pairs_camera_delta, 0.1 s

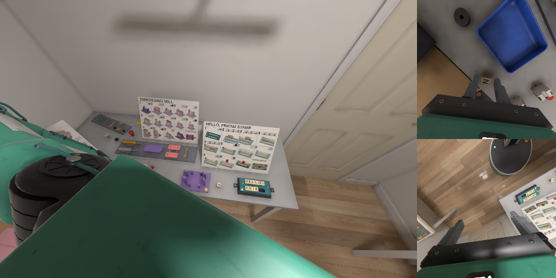R 530 175 282, 0 62 78, -88 -38 30, 110. L -527 227 833, 0 62 79, 84 -43 33, 36. Base. Head 29 52. Camera 824, 0 -62 -78

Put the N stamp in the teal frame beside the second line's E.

R: position x=+0 y=+0 z=+0 rotation rx=+0.0 ry=-0.1 rz=+0.0 | L: position x=-1 y=-1 z=-1 | base forward=+0 left=+0 turn_left=+0.0
